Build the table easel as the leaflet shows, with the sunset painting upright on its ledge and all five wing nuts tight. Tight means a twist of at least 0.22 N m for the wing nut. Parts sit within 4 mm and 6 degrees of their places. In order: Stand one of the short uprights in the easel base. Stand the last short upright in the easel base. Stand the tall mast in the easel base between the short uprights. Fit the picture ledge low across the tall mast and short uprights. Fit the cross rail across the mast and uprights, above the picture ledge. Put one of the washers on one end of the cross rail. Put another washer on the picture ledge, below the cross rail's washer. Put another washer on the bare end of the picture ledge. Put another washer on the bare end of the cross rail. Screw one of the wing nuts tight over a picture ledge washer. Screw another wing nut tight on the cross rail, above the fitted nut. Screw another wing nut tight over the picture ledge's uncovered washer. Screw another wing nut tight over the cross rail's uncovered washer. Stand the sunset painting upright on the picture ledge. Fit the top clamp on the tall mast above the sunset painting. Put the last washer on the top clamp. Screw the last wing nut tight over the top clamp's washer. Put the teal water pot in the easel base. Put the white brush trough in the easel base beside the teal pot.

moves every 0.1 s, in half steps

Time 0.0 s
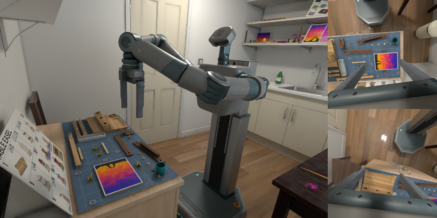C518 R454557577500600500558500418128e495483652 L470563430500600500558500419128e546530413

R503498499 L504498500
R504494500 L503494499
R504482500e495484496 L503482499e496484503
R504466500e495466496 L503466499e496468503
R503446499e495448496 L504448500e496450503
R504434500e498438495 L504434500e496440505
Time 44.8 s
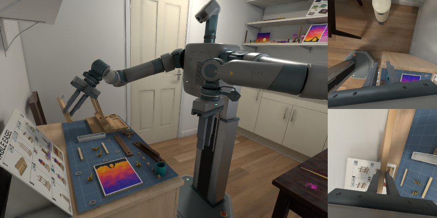C518 R388575458443574466558566548021e429549559 L540581396499600501431500428030e619515364

R452362608496462590500
R460376617510460593500
R467390626522462592500
R476412634537464588500
R485434643551466581500
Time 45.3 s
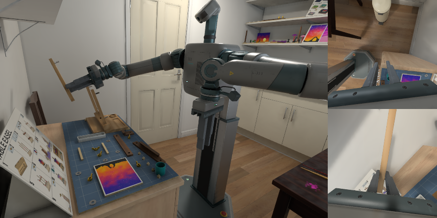C518 R381552482419534452494576565021e429542595 L540581396499600500431500428030e619515364

R495466650566468570500
R504494655577470561500
R514526656580472553500
R525552653576476547500
R534578643565480540500
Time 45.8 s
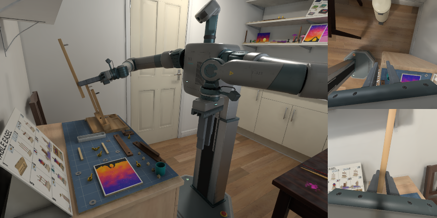C518 R382554513417526450455524586021e441531629 L540580396499600500431500428030e619515364

R541598630554484531500
R544616616536488521500
R547626603
R545628582
R543622564502500500500
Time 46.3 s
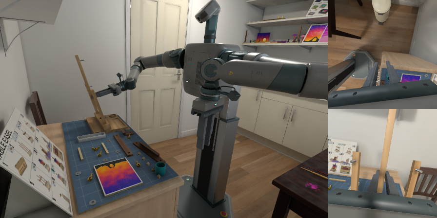C518 R391579535418526450448500585021e456529646 L540580396499600500431500428030e619515364

R533596541
R524570524
R513538511
hold
hold
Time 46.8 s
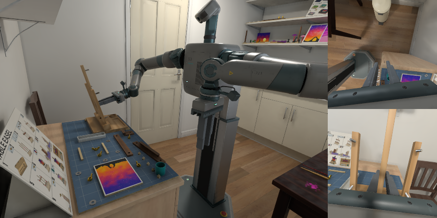C518 R395591539418526450448500585021e458533647 L539580396500600500431500428030e619515364

hold
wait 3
Re494496495
R502498498
hold
R502498498
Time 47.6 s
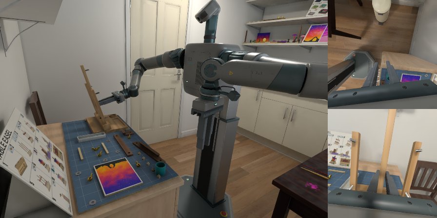C518 R395591539418526450448500585021e457532647 L540580396499600500431500428030e619515364

hold
hold
R504502500
R506508499500500502500
R508516501
R508520503
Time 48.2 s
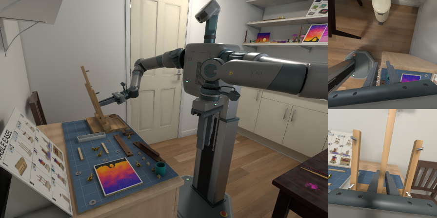C518 R395592538417526450448500585021e457533646 L540580396499600500431500428030e619515364

R506518503
R506514503
R504508502
hold
R502500502
